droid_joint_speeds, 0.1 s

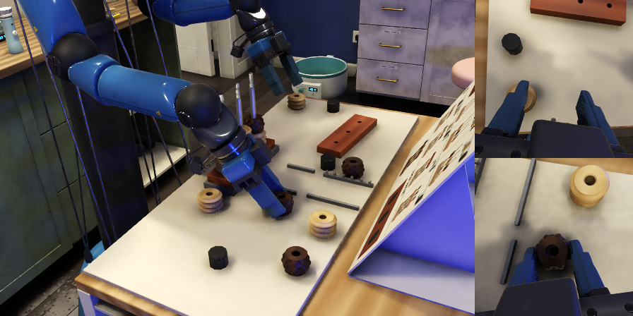R joints -8 18 73 18 -62 -33, 636 -73 31, 44 33 -84, 61 -79 0, 42. L joints 6 -27 129 1 -69 -2, 387 245 87, 54 4 -84, 7 -100 0, 62. Torso joints 780. Base. Camera 1149 -620 559, -64 58 -50, 70 71 -7

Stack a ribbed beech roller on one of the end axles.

[0.00, 0.00, 0.03, -0.01, -0.03, 0.01, 0.66, 0.40, -0.08, -0.15, -0.07, 0.25, 0.16, 0.34, 0.000, 0.000, 0.000, 0.00]
